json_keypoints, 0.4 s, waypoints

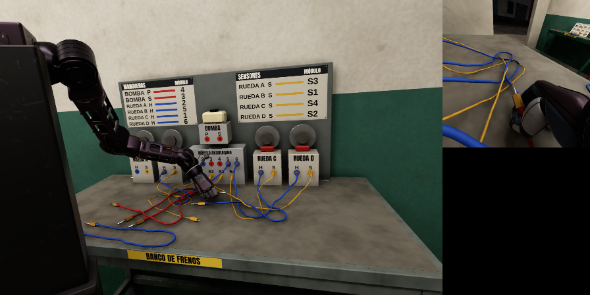R 157 -558 16, 4 -48 -88, -99 10 -10, 0, tips 14 35 91, 16 41 92, 5 38 52, -8 37 47, -18 35 43. Base. Camera -688 -199 423, 88 -41 -22, -44 -90 -7
{"arm": {"points": [151.4, -500.2, 120.9, 166.4, -558.8, 16.7, 146.6, -556.8, 14.7], "thumb": [13.8, 35.1, 90.7], "index": [16.2, 40.9, 91.6], "middle": [5.3, 37.8, 52.1], "ring": [-8.2, 36.7, 46.6], "little": [-18.4, 35.4, 42.6]}, "base": [0.0, 0.0, 0.000]}

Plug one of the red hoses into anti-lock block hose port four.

{"arm": {"points": [151.5, -500.5, 121.1, 166.6, -559.0, 17.0, 146.8, -557.0, 14.9], "thumb": [16.9, 47.1, 82.8], "index": [19.2, 29.9, 82.6], "middle": [5.2, 37.8, 52.0], "ring": [-8.3, 36.9, 46.3], "little": [-18.1, 35.5, 42.6]}}
